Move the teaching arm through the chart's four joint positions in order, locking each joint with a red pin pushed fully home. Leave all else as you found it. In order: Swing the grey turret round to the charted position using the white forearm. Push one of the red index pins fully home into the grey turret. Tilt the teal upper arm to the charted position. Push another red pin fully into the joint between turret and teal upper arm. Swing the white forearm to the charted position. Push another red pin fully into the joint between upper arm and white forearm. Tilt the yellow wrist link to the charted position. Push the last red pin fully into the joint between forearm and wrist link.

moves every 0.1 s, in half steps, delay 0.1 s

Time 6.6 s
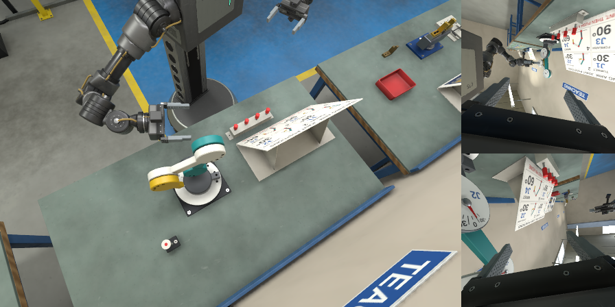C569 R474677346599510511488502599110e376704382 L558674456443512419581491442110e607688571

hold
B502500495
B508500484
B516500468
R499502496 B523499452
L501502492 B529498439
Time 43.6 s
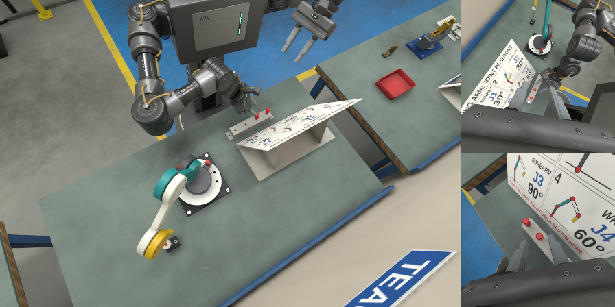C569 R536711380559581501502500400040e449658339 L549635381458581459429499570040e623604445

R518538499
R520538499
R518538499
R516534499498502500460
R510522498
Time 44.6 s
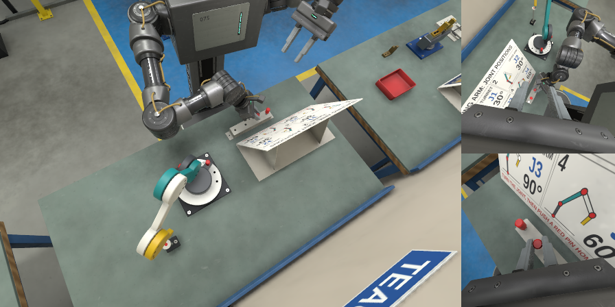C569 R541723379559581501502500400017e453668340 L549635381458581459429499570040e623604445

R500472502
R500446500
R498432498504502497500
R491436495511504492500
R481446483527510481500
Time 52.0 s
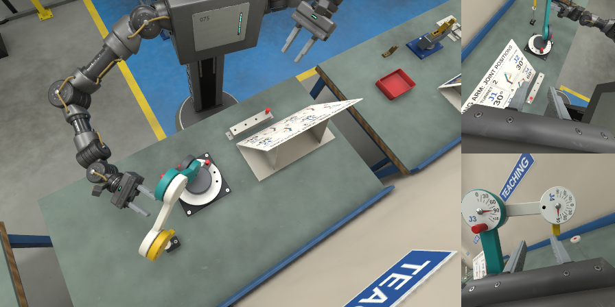C569 R449690270586492450458542420047e369687367 L549635381459581459429499570040e623604446

R535524426525494506500
R554508447513498504500
R564502459
R560498468
R545500477
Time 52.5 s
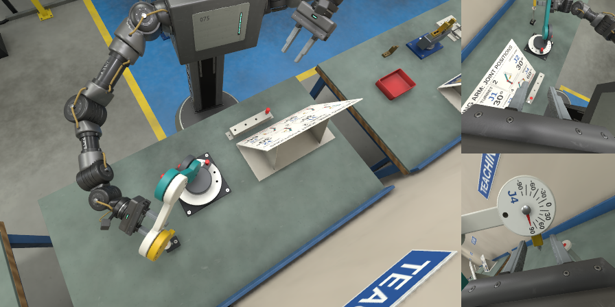C569 R462694256588500453459550424047e386686354 L549635381458581459429499570040e623604445

R526498484500500500460
R511500494500500500460
R504500499500500500460
R498500500500500500465
hold
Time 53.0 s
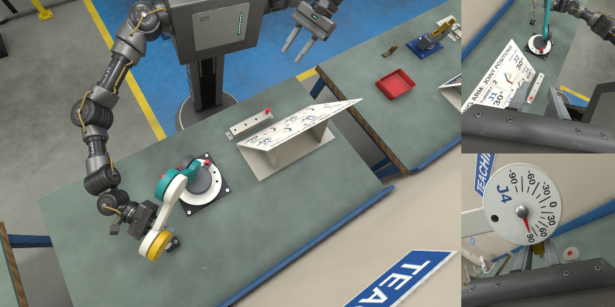C569 R465694254588500453460550423022e389686352 L549635381458581459429499570040e623604445

R498500498
hold
hold
R494504491487502508500
R489508483472502515500
R487510480465502520500
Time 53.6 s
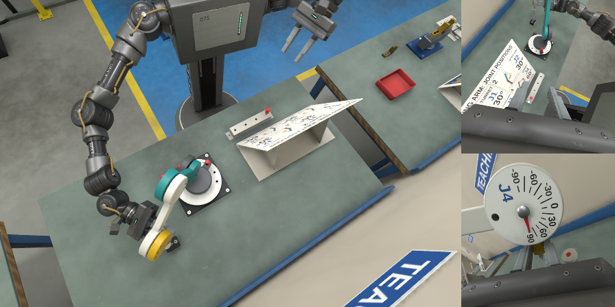C569 R464694253588500453457540419021e390685351 L549635381458581459429499570040e623604446

R486508478463502520500
R486506478465502520500
R489504480468500517500
R489504482472500517500
R492502485478502512500
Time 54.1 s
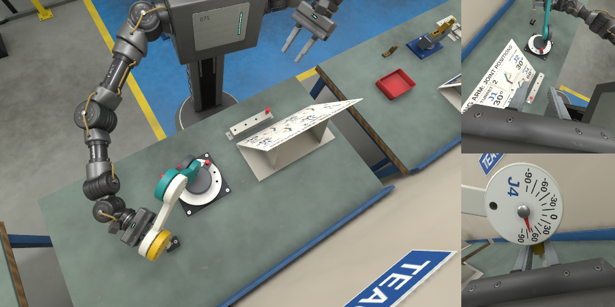C569 R462696248588500453453506412021e395683348 L549635381458581459429499570040e623604445

R494502491489502506500
hold
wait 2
R500500500500500500500
R500498500500500500525
R500498502
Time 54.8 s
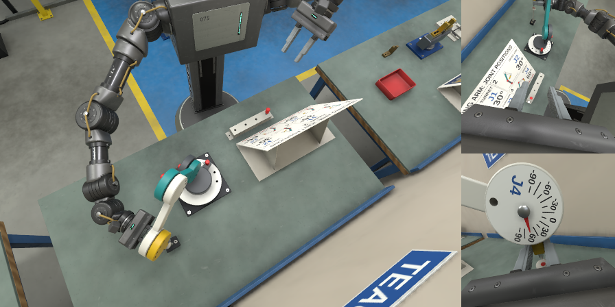C569 R461696247588500453453499412023e396682348 L549635381458581459429499570040e623604445

hold
hold
R496500503
R472500517
R446500533500500500493
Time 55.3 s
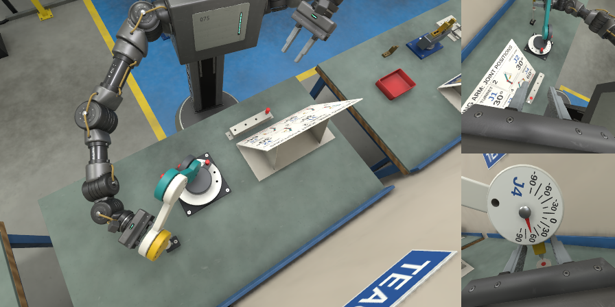C569 R460696248588500453453500412046e393682349 L550635380458581459429499570040e623604445

R435500551502496502500
R450500567509490505500e422482543
R476500591519482507500e420466543
R502500615528474512500
R517500631531472515500
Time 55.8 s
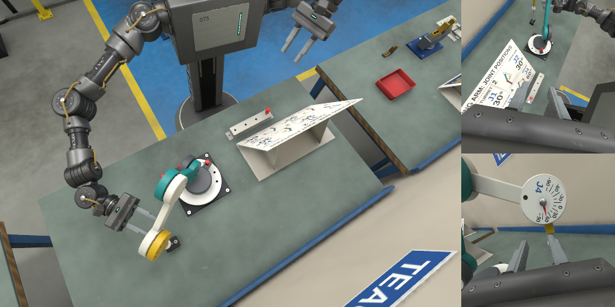C569 R450696268592510463462508408039e373677360 L549635380458581459429499570040e623604445

R520502637531472515500
R520504639533474515500
R520504637533476517500
R525502634529478520500
R531502633527480520500
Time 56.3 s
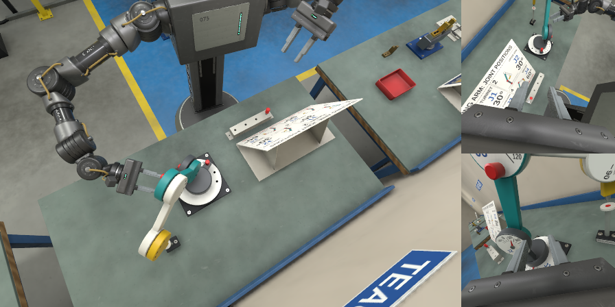C569 R454697302594530487478529407039e359668371 L549635381458581459429499570040e623604445

R539504631526480520500
R546504626521480519500
R557506618517478520500
R569510613515478520500e520492473
R581512603511480518500
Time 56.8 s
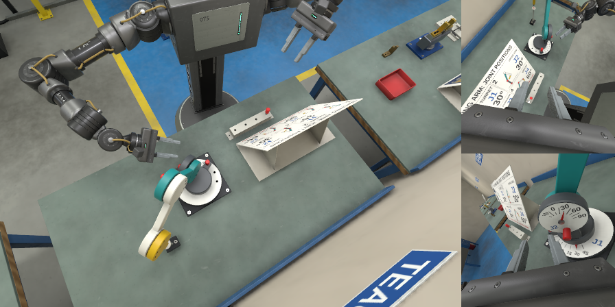C569 R467698334588547509487542410039e358665372 L549635381458581459429499570040e623604445

R590512593509480519500
R596516584505480519500
R601516577501482518500
R604518570495484517500e601500419
R606518566493484517500
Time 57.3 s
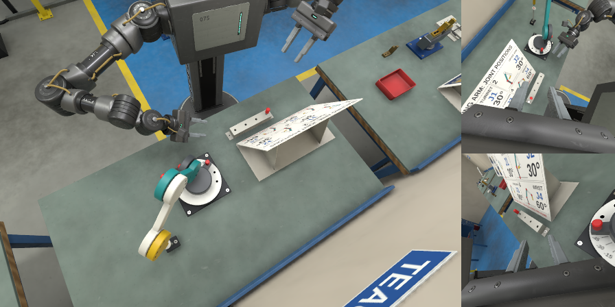C569 R491703355576560524494543410039e377667355 L549635381458581459429499570040e623604445

R607518562489486518500
R609520562484488517500
R609518560480488515500
R606518558478490512500
R606516556475492510500e661472470
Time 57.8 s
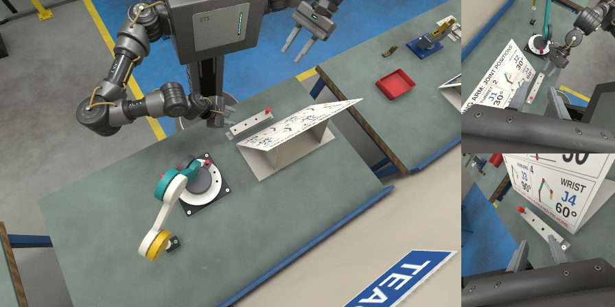C569 R518708371564573522499529404039e415664339 L549635381458581459429499570040e623604445

R604514556473494508500
R595512552472496504500
R584510545474498502500
R573508541476500500500
R562504535478500500500
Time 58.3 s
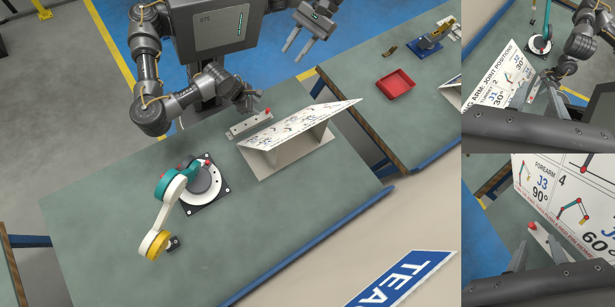C569 R542711384561579506502506400039e454657340 L550635381458581459429499570040e623604446

R538504520486500498500
hold
R500500500
hold
hold
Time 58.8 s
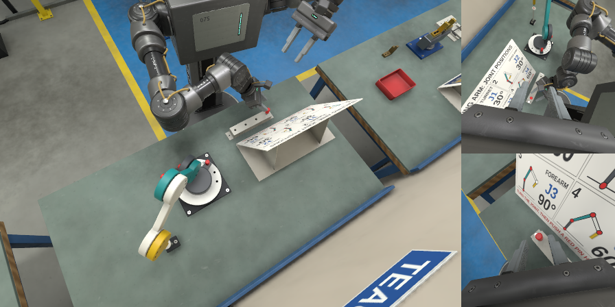C569 R547711387562579501502500400039e462655342 L549635380458581459429499570040e623604446

R508514501
R516530499
R518538499
R518536497
R518536499
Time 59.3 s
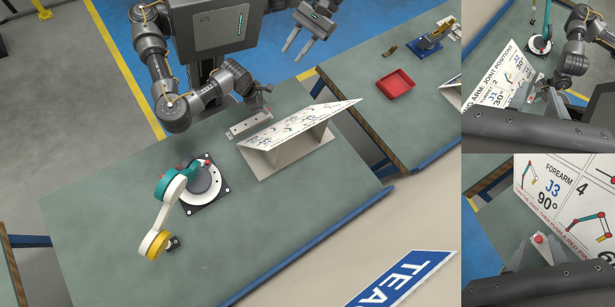C569 R550718386562579501502500400039e464662343 L549635381458581459429499570040e623604446

R518534499500500500460
R510522500
hold
R500500500
hold
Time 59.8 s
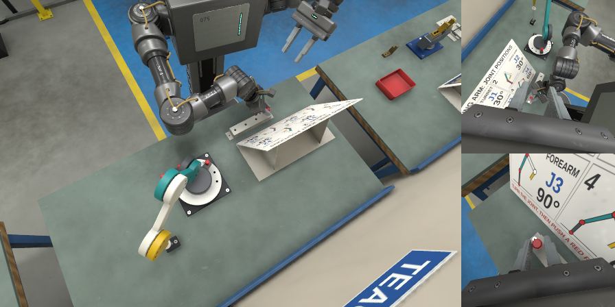C569 R553723386562579501502500400017e465667344 L549635381458581459429499570040e623604446

hold
R500494502e502488500
R500470502e504466499
R498444500502500500500e499448496
R493432495506502499500
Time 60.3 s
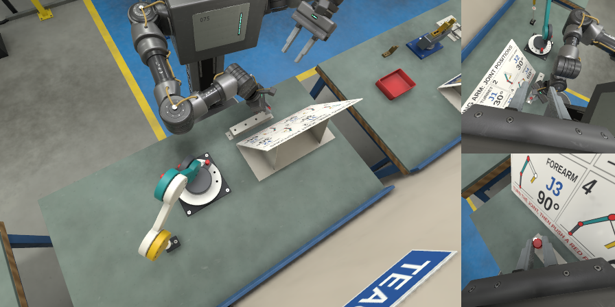C569 R553717386562579502502500400017e465661344 L550635381458581459429499570040e623604445

R484434486514506496500
R460444468532516485500
R437454445551524476500
R416458428558530469500
R408456421555532465500
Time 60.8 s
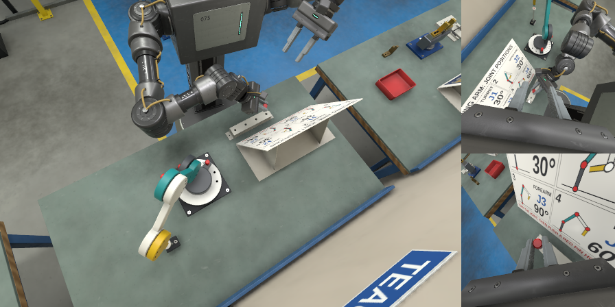C569 R544704379571569512491527404017e447662339 L550635381458581459429499570040e624604446

R404454418549532462500
R404454418541532463500e311558546
R402454418533532464500e325540560
R397456415527532465500
R393458416519532467500
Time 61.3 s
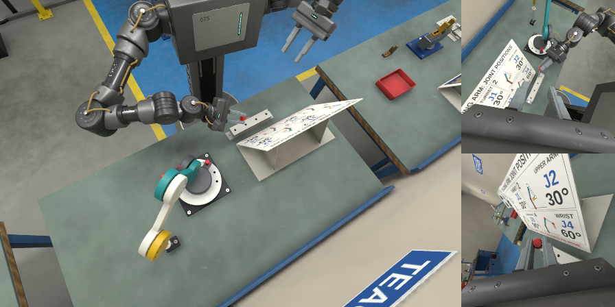C569 R517691355593536509481566428017e391679349 L550635381458581459429499570040e623604446

R391460416513534470500
R392460418508534474500
R392462420504534477500
R390466418503536479500
R386468419501538480500
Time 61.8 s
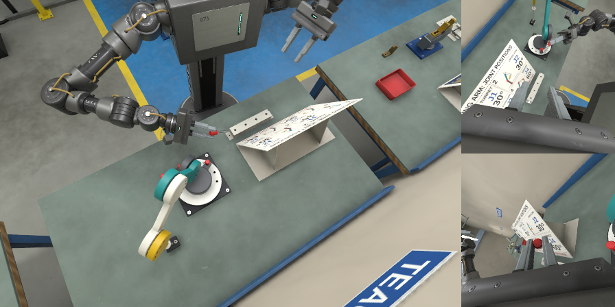C569 R489682334597515482477576440017e363676369 L549635381458581459429499570040e623604446

R386470419497538482500
R384470417497538484500
R386474417498538486500
R387478413496540488500
R390486406496542486500
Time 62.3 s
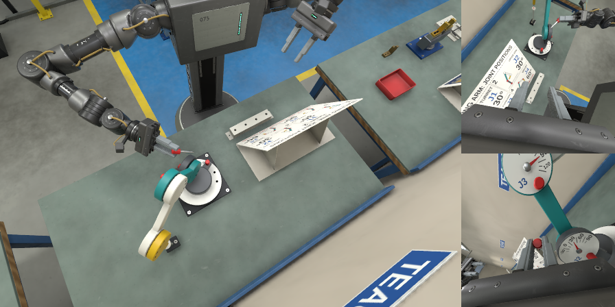C569 R463675315589503454469579447017e351668383 L549635381458581459429499570040e623604446

R397492399499544482500
R413498388502544473500
R429500382503544465500e525544466
R447506385504542461500e535556454
R463506393506538463500e544562448
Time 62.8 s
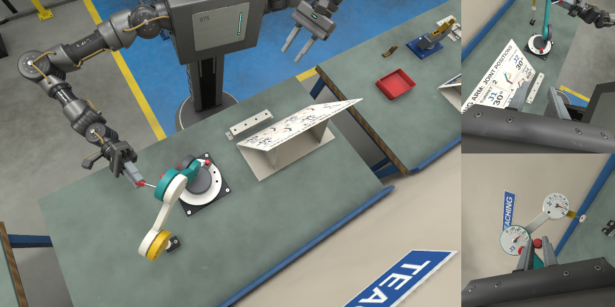C569 R439673285562485423471587461017e352671382 L549635381458581459429499570040e623604446

R476508403508532464500
R485508417509526468500
R499506445505516479500
R510502474
R511500492
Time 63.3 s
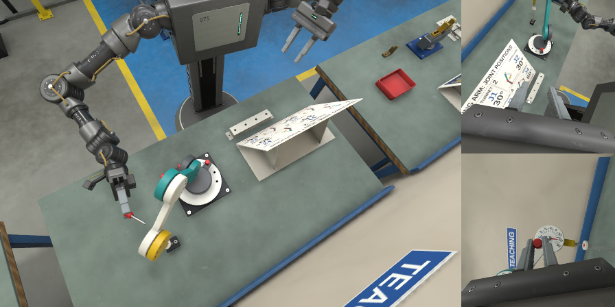C569 R436675267542478412484594469017e362683373 L549635380458581459429499570040e623604446

hold
hold
hold
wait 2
R510500496
R519500491500500502500
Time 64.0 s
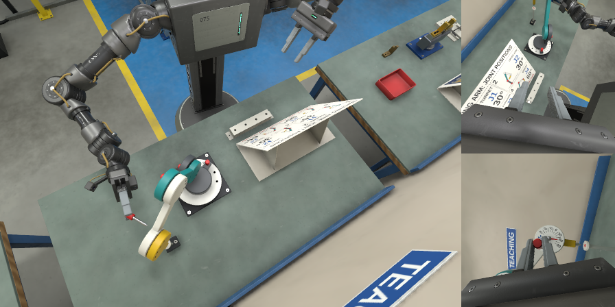C569 R437675267542479412484594469017e363684372 L549635381458581459429499570040e623604446

R522500488
R522500488
R524500488
R526498488
R530498483
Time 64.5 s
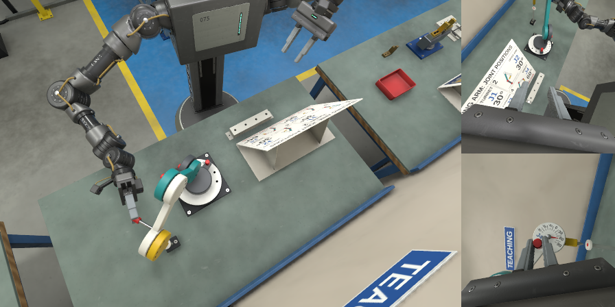C569 R443675264543479412483594469017e368686368 L549635381458581459429499570040e623604446

R533500481
R534500482
R532500485
R526500486
R520500489
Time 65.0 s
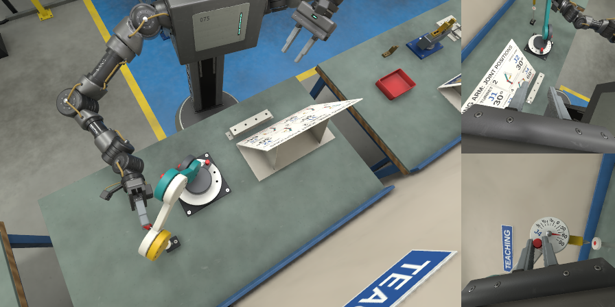C569 R451675259543479412483594469017e375690363 L549635381458581459429499570040e623604446

R511500494
R510500496502500500500
hold
R510500496
hold
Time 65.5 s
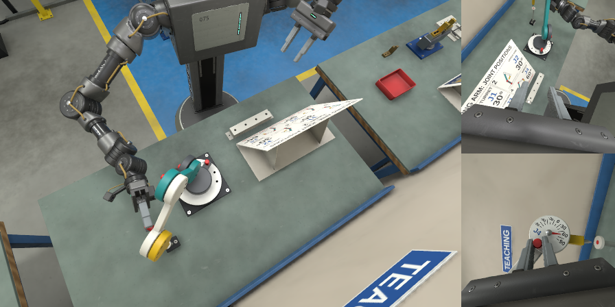C569 R452675259542479412484594470017e376690363 L549635381458581459429499570040e623604445

R508500497
R502498500
R498498502500500500523
hold
hold
hold
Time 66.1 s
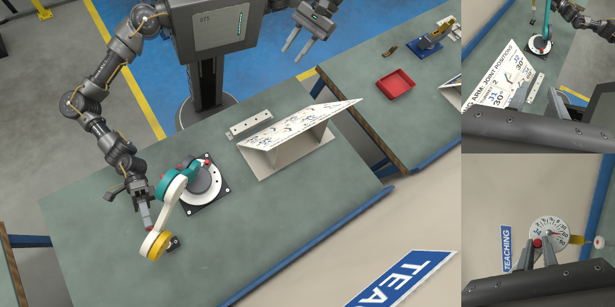C569 R452675259542479412484594470026e375690363 L549635381458581459429499570040e623604446

hold
R496500501
R484502513e483488509
R465504536 L498500500
R451506550500500500540 L500500502
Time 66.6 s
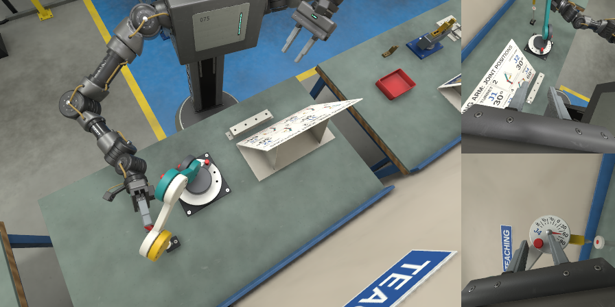C569 R450675261542479412484594470040e371688365 L550635380458581459429499570040e623604445

R442506554500500500540
R437502549498500500540
R432500543498500500540 L500500500
R446500531500500500540
R472498517500500500536
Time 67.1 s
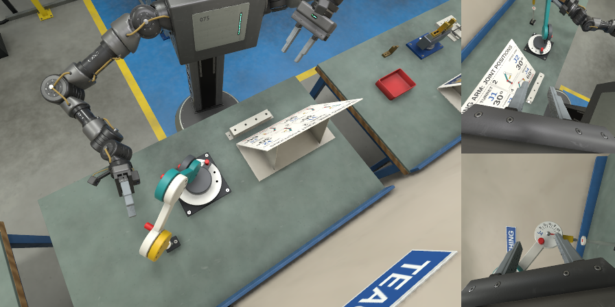C569 R434676273542479412483594470080e358681377 L549635381458581459429499570040e623604445

hold
hold
hold
hold
R500500500
